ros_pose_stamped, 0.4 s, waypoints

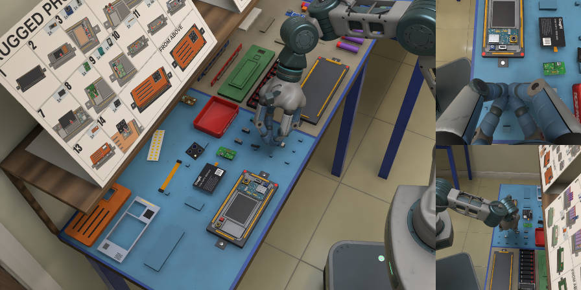R 451 -184 68, 20 45 -87, 39 -85 -35, 4, tips 0 -10 157, 10 0 157, 0 13 158, -12 0 158. Base. Camera 434 551 1061, 12 -58 -81, -99 -10 -8
pose: {position: {x: 0.4509, y: -0.1836, z: 0.0683}, orientation: {x: -0.951, y: -0.175, z: -0.145, w: 0.211}}
gripper: {position: 0.0042}
thumb: {thumb_x: 0.0000, thumb_y: -0.0100, thumb_z: 0.1572}
index: {index_x: 0.0102, index_y: 0.0000, index_z: 0.1573}
middle: {middle_x: 0.0000, middle_y: 0.0132, middle_z: 0.1580}
ring: {ring_x: -0.0124, ring_y: 0.0000, ring_z: 0.1583}
base: {forward: 0.0000, left: 0.0000, turn_left: 0.000}

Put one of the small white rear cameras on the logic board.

pose: {position: {x: 0.4969, y: -0.1003, z: 0.0688}, orientation: {x: -0.950, y: -0.171, z: -0.147, w: 0.215}}
gripper: {position: 0.0000}
thumb: {thumb_x: 0.0000, thumb_y: -0.0033, thumb_z: 0.1537}
index: {index_x: 0.0011, index_y: 0.0000, index_z: 0.1523}
middle: {middle_x: 0.0000, middle_y: 0.0014, middle_z: 0.1519}
ring: {ring_x: -0.0007, ring_y: 0.0000, ring_z: 0.1526}
